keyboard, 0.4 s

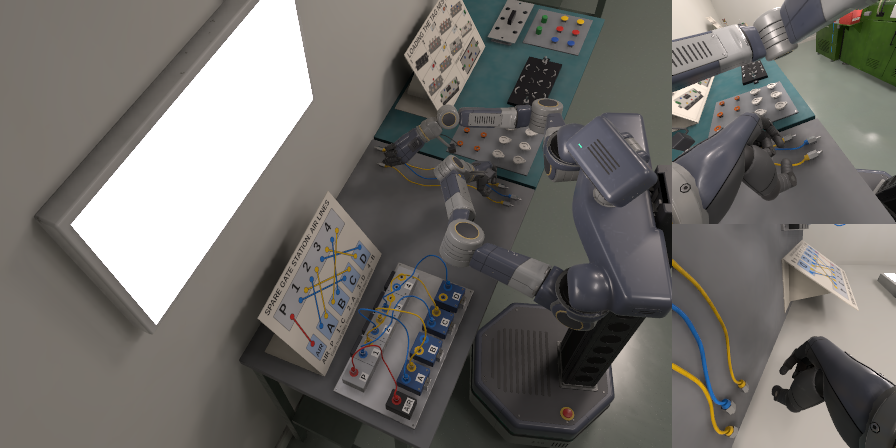R 7 1555 1283, -71 61 33, -46 -5 -89, 9, tips 15 30 124, 15 64 125, 7 44 74, -10 40 66, -21 40 59. L 321 1558 1134, 38 91 -17, -46 3 -89, 9, tips 18 -30 107, 18 -64 108, 6 -43 74, -10 -40 66, -21 -39 60. Base. Camera 1633, -9 83 55, 99 11 0

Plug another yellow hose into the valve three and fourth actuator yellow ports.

R> a2 f23 w18 i2 q1 j2 L> d3 f33 w8 k2 q1 l2
